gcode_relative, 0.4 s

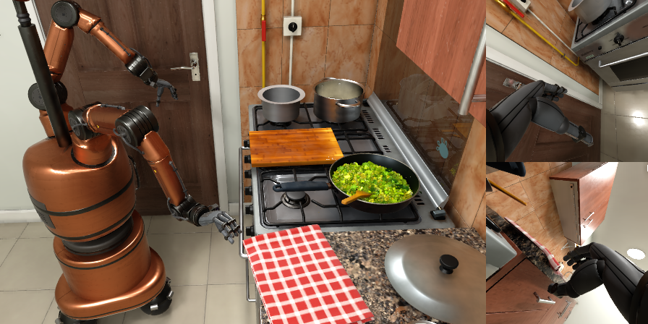R 103 -794 906, 2 -88 -48, 0 -48 88, 50, tips 13 8 105, 18 71 106, 4 70 105, -10 71 102. L 426 -54 995, 0 0 -100, -100 0 0, 81, tips 13 10 103, 18 -89 104, 3 -89 105, -11 -90 102. Camera -450 -1411 1707, 58 60 -55, 70 -71 -3

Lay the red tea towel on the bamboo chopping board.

T1 G91 G1 X-0.5 Y0.3 Z-2.1 A0.0 B0.0 C0.0 S50.0
